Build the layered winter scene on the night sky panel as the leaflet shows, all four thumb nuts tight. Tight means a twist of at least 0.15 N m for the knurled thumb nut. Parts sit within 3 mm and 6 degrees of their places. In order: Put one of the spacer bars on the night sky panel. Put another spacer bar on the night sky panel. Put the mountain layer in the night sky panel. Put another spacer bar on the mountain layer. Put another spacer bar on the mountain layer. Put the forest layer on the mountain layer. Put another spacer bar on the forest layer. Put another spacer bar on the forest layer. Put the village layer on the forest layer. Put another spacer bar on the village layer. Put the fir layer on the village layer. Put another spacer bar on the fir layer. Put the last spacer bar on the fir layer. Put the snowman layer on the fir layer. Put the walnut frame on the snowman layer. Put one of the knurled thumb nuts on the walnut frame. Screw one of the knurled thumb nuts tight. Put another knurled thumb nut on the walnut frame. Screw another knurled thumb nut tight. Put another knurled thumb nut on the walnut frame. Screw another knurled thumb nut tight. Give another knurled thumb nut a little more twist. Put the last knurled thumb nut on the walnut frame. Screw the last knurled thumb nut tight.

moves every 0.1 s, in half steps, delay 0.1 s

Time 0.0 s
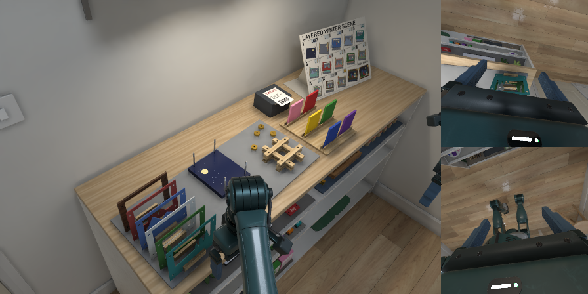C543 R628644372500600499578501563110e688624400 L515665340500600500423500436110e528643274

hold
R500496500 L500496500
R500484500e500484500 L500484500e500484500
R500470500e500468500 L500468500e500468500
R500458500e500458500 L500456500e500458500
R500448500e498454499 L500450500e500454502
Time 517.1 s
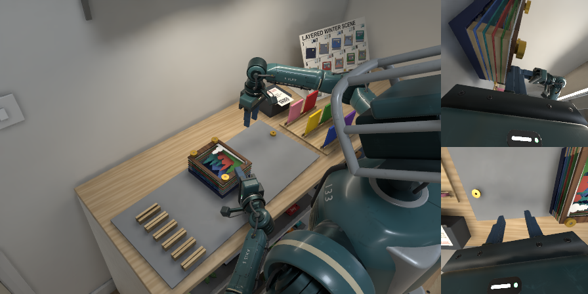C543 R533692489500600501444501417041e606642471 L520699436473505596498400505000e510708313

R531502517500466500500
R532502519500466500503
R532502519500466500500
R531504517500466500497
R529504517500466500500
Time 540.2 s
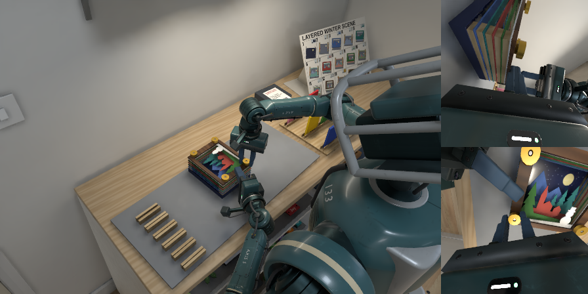C543 R527700444501600500410501544024e598656467 L520699436473505596498400505000e510708314

R499500502500560500500
R499500502500520500500
hold
hold
R499500502500500500514
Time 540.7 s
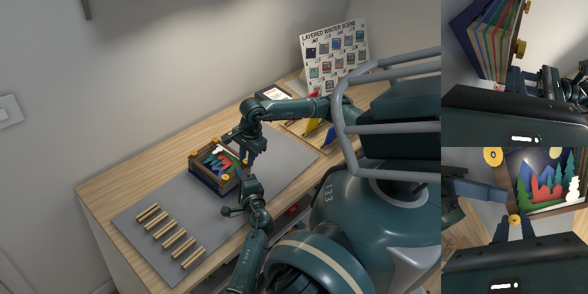C543 R527700444500600500433501574024e598658467 L520699436473505596498400505000e510708314

R499500502500500500508
hold
hold
R500502498500474500500
R500502500500432500500
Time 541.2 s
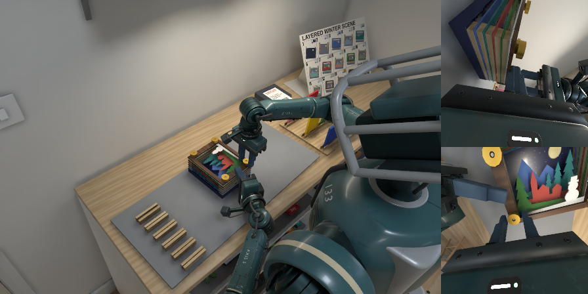C543 R527700444500600500431501572032e598658467 L520699436473505596498400505000e510708314

R500500502500404500500
R500500502500396500500
R498500500500396500500
R498500500500396500500
R500500500500394500500
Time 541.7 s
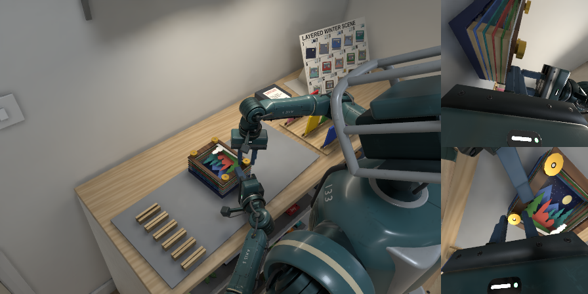C543 R527700444501600500401501490032e598656467 L520699436473505596498400505000e510708314

R500502500500394500500
R500502500500396500500
R498500500500394500500
R498500500500394500500
R500502500500396500500
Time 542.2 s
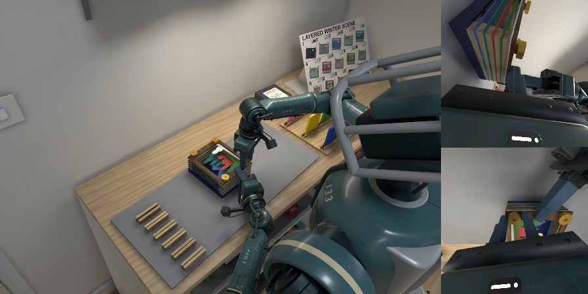C543 R527700444500600501456501410032e598653468 L520699436473505596498400505000e510708314

R500502502500396500500
R499500502500396500500
R498500500500394500500
R500500500500396500500
R500500502500396498500
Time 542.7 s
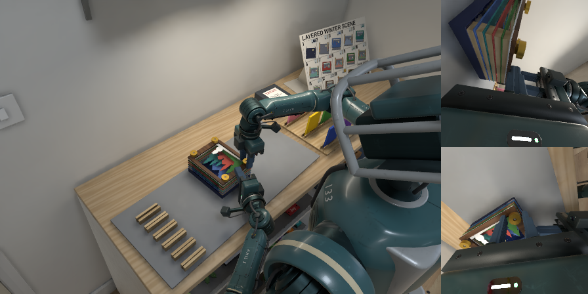C543 R527700444499600501553501415032e598651469 L520699436473505596498400505000e510708314

R500500502500396498500
R500500500500394500500
R500502500498394500500
R500502500500394500500
R499500502500396500500
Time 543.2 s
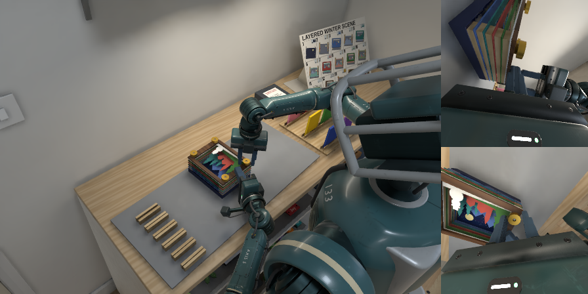C543 R528700444499600500600501499032e598649469 L520699436473505596498400505000e510708314

R499500502500396500500
R500500500500396500500
R500500500500396500500
R498500500500394500500
R498502500500418500500e498488500
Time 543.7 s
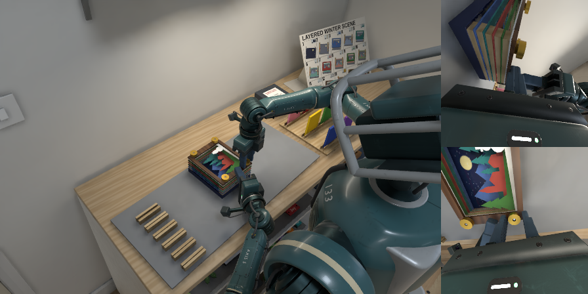C543 R528700444499600499555501584032e598647469 L520699436473505596498400505000e510708314

R500502500500462498500
hold
R498500500500500500500
R498500500500500500490
hold
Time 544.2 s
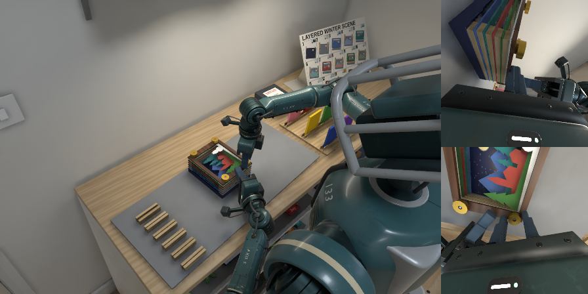C543 R528700444500600499530501595032e598646469 L520699436473505596498400505000e510708313

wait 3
R500500502500500500497
R500500502500500500497
hold
hold
R500500502500546500500
R500500502500590500500
R500500502500604500500
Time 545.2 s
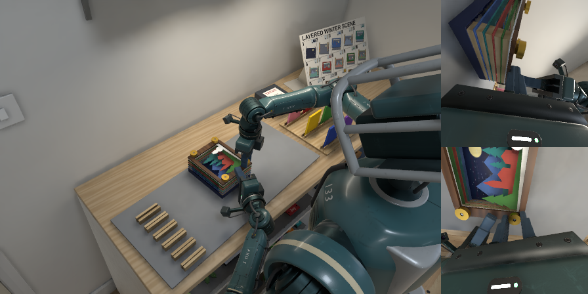C543 R528700444500600499552501586024e598646469 L520699436473505596498400505000e510708313

R500500502500604500500
R500500500500606500500
R500500500500606500500
R500500500500606500500
R498500500500606500500
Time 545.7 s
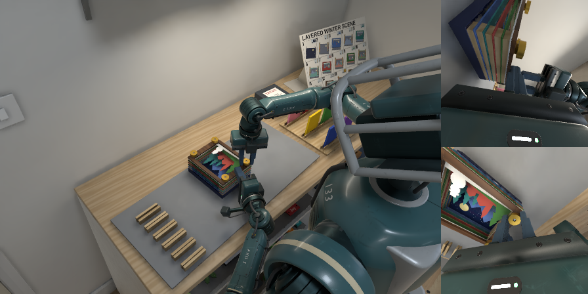C543 R528700444499600500600501502024e598648469 L520699436473505596498400505000e510708313

R498500500500604500500
R498500500500604500500
R498500500500606500500
R498500500500606500500
R498500500500606500500
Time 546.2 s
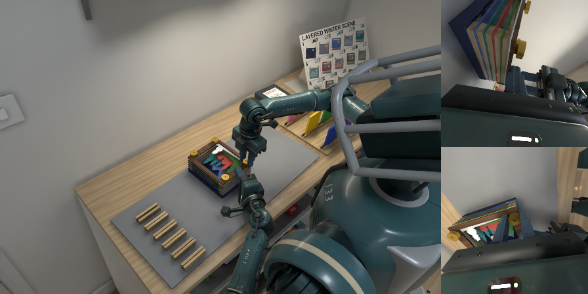C543 R527700444500600500555500417024e598650469 L520699436473505596498400505000e510708313

R499500502500604500500
R499500502500604500500
R499500502500606500500
R499500502500606500500e500502500
R499500502500606500500
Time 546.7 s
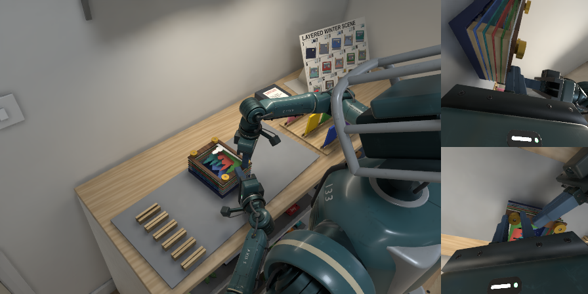C543 R527700444500600500460500409024e598653468 L520699436473505596498400505000e510708313

R499500502502606500500
R499500502502604500500
R499500502500604500500
R499500502500604500500
R499500502500606500500
